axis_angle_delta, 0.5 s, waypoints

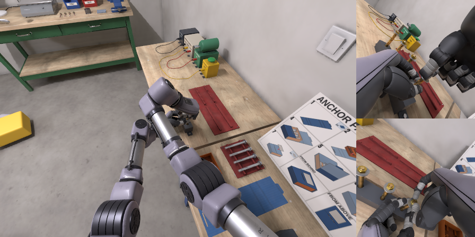R 658 -187 899, 1 0 -100, 2 -100 0, 1, tips 15 35 108, 22 57 110, 5 45 63, -12 42 56, -28 40 51. L 660 -187 871, -24 -96 -15, -97 25 0, 2, tips 15 -39 124, 21 -55 125, 5 -57 126, -12 -43 56, -28 -40 51. Base. Head -16 52. Camera 233 -22 1457, 60 -17 -78, -27 -96 0

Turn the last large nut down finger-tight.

right position: -0.1 0.4 -0.2; rotation: 0.01 0.06 -1.00 7.6; gripper: 0.0; thumb: 0.0 -0.1 0.0; index: 0.0 0.1 0.0; middle: 0.0 -0.1 0.1; ring: 0.0 0.0 0.1; little: 0.0 0.1 -0.1
left position: 0.0 0.5 0.0; rotation: 0.42 -0.91 0.00 0.3; gripper: 0.0; thumb: 0.2 -1.6 -0.6; index: -0.1 0.8 -0.3; middle: 0.0 1.1 -0.6; ring: 0.0 0.0 0.0; little: 0.0 0.0 0.0
base: -0.1 0.0 0.0
